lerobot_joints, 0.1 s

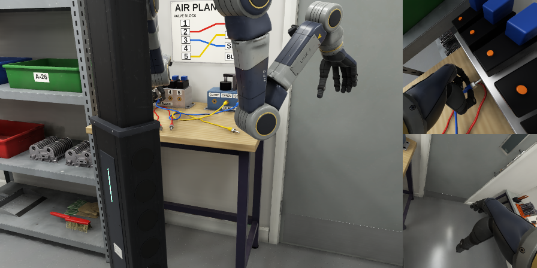R joints 9 15 10 126 9 -106 -14, 417 -267 1071, 0 0 -100, 100 0 0, 96, tips 15 -12 123, 21 106 124, 4 106 125, -13 107 122, -28 104 102. L joints 43 38 9 52 -24 -74 73, 414 631 873, 25 -15 -96, 43 -87 25, 3, tips 18 -34 106, 19 -58 108, 7 -45 63, -10 -43 56, -22 -42 51. Torso joints 707. Base. Camera -486 -710 1276, 62 70 -34, 75 -67 -1
{"right_j1.pos": 9.0, "right_j2.pos": 15.5, "right_j3.pos": 10.0, "right_j4.pos": 125.8, "right_j5.pos": 9.2, "right_j6.pos": -105.6, "right_j7.pos": -14.1, "right_grip.pos": 100, "right_thumb_x.pos": 15.0, "right_thumb_y.pos": -12.0, "right_thumb_z.pos": 123.1, "right_index_x.pos": 21.1, "right_index_y.pos": 105.6, "right_index_z.pos": 124.2, "right_middle_x.pos": 4.0, "right_middle_y.pos": 106.2, "right_middle_z.pos": 125.3, "right_ring_x.pos": -12.5, "right_ring_y.pos": 106.7, "right_ring_z.pos": 121.6, "right_little_x.pos": -28.1, "right_little_y.pos": 104.4, "right_little_z.pos": 102.2, "left_j1.pos": 42.9, "left_j2.pos": 38.1, "left_j3.pos": 9.3, "left_j4.pos": 52.1, "left_j5.pos": -24.1, "left_j6.pos": -73.9, "left_j7.pos": 72.9, "left_grip.pos": 3, "left_thumb_x.pos": 17.7, "left_thumb_y.pos": -34.1, "left_thumb_z.pos": 105.6, "left_index_x.pos": 18.6, "left_index_y.pos": -58.5, "left_index_z.pos": 108.1, "left_middle_x.pos": 6.7, "left_middle_y.pos": -44.8, "left_middle_z.pos": 62.9, "left_ring_x.pos": -10.0, "left_ring_y.pos": -43.5, "left_ring_z.pos": 55.9, "left_little_x.pos": -22.4, "left_little_y.pos": -41.6, "left_little_z.pos": 50.8, "t1.pos": 707.1, "forward.pos": 0.0, "left.pos": 0.0, "turn_left.pos": 0.0}

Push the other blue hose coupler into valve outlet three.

{"right_j1.pos": 9.0, "right_j2.pos": 15.5, "right_j3.pos": 10.0, "right_j4.pos": 125.7, "right_j5.pos": 9.2, "right_j6.pos": -105.6, "right_j7.pos": -14.1, "right_grip.pos": 100, "right_thumb_x.pos": 14.9, "right_thumb_y.pos": -11.9, "right_thumb_z.pos": 123.1, "right_index_x.pos": 21.1, "right_index_y.pos": 105.6, "right_index_z.pos": 124.2, "right_middle_x.pos": 3.9, "right_middle_y.pos": 106.2, "right_middle_z.pos": 125.3, "right_ring_x.pos": -12.6, "right_ring_y.pos": 106.7, "right_ring_z.pos": 121.6, "right_little_x.pos": -28.2, "right_little_y.pos": 104.3, "right_little_z.pos": 102.2, "left_j1.pos": 43.0, "left_j2.pos": 38.1, "left_j3.pos": 9.2, "left_j4.pos": 52.4, "left_j5.pos": -24.1, "left_j6.pos": -73.6, "left_j7.pos": 72.5, "left_grip.pos": 0, "left_thumb_x.pos": 19.9, "left_thumb_y.pos": -55.8, "left_thumb_z.pos": 92.7, "left_index_x.pos": 23.4, "left_index_y.pos": -35.4, "left_index_z.pos": 90.1, "left_middle_x.pos": 6.7, "left_middle_y.pos": -44.8, "left_middle_z.pos": 63.0, "left_ring_x.pos": -10.0, "left_ring_y.pos": -43.6, "left_ring_z.pos": 55.9, "left_little_x.pos": -22.1, "left_little_y.pos": -41.5, "left_little_z.pos": 50.9, "t1.pos": 707.1, "forward.pos": -0.1, "left.pos": 0.0, "turn_left.pos": 0.0}
